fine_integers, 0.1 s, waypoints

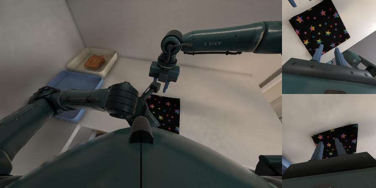R 434 -85 879, -6 7 -100, -26 -96 -5, 38. L 277 -37 877, 21 -37 -91, -84 -54 2, 38. Base. Head 0 52. Camera 105 0 1251, 62 0 -78, 0 -100 0
43410,-8527,87857,-30517,4074,1041,3809,27720,-3669,87698,25148,-13673,5403,3800,0,0,0,7,8996

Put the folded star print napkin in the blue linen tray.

42813,-10715,87913,-30561,4248,1023,3809,27219,-5971,87837,27052,-12020,4739,3800,-27,35,0,33,8978
